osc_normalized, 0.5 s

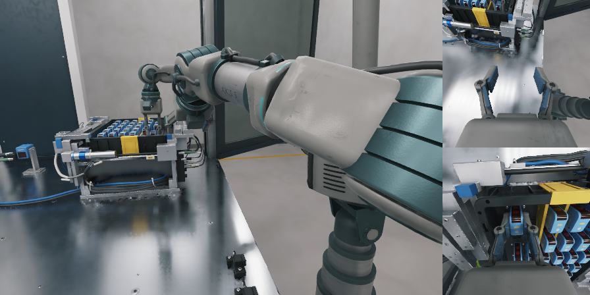R 582 -367 198, 2 0 -100, 100 1 2, 21. L 459 -35 294, 10 -81 -57, -99 -12 0, 70. Base. Camera 465 558 413, -14 -95 -28, -99 15 -1

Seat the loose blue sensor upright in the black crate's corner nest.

[0.004, -0.003, -0.028, 0.000, 0.000, 0.000, 1.00, 0.000, 0.000, 0.000, 0.000, 0.000, 0.000, -0.46, 0.000, 0.000, 0.000]
